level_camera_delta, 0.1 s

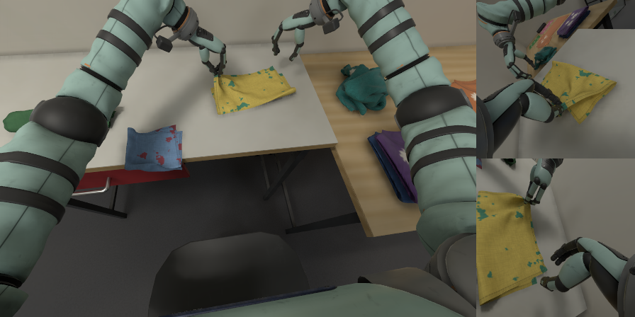R 145 320 496, -2 100 -2, -84 0 54, 35, tips 13 15 104, 18 63 105, 4 63 105. L -53 339 432, 2 100 0, -98 2 -17, 0, tips 14 -41 102, 18 -48 106, 2 -39 102. Base. Head -8 50. Camera 1244, 3 90 44, 100 -3 0

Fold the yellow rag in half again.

R498504504504482499500t500500500i500499500 L501501501t503475484i499525487m501505497 B500500500
